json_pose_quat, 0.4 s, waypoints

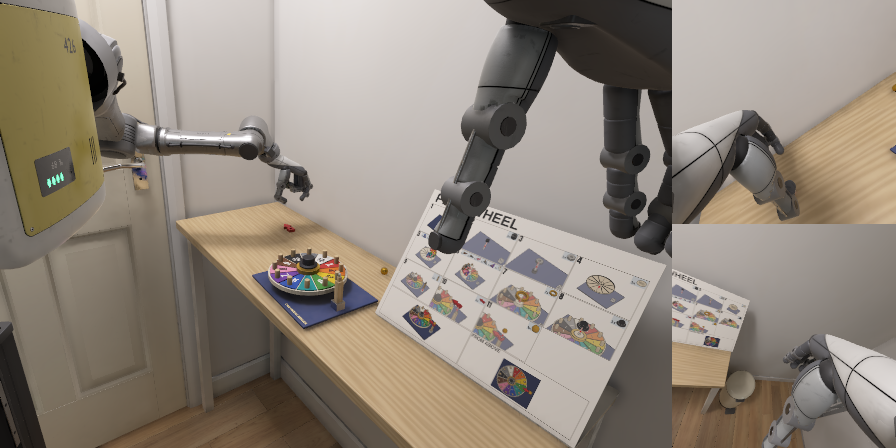R 514 -332 438, 0 0 -100, 100 0 0, 104, tips 9 -10 133, 25 112 135, 7 113 135, -11 113 131. L 440 636 117, 5 -9 -99, -90 -43 -1, 27, tips 14 -19 123, 17 -76 124, 6 -47 80, -11 -43 71. Base. Camera 359 -525 519, 17 91 -38, 99 -16 5
{"right": {"position": [0.514, -0.332, 0.438], "rotation": [0.001, -0.707, -0.707, 0.000], "gripper": 0.104, "thumb": [0.009, -0.010, 0.133], "index": [0.025, 0.112, 0.135], "middle": [0.007, 0.113, 0.135], "ring": [-0.011, 0.113, 0.131]}, "left": {"position": [0.440, 0.636, 0.117], "rotation": [0.025, 0.843, -0.535, 0.046], "gripper": 0.027, "thumb": [0.014, -0.019, 0.123], "index": [0.017, -0.076, 0.124], "middle": [0.006, -0.047, 0.080], "ring": [-0.011, -0.043, 0.071]}, "base": [0.000, 0.000, 0.000]}

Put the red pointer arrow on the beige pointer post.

{"right": {"rotation": [0.001, -0.707, -0.707, 0.001]}, "left": {"position": [0.433, 0.681, 0.052], "rotation": [0.004, 0.840, -0.542, 0.003], "gripper": 0.019, "thumb": [0.016, -0.025, 0.122], "index": [0.017, -0.073, 0.123], "ring": [-0.011, -0.044, 0.071]}}
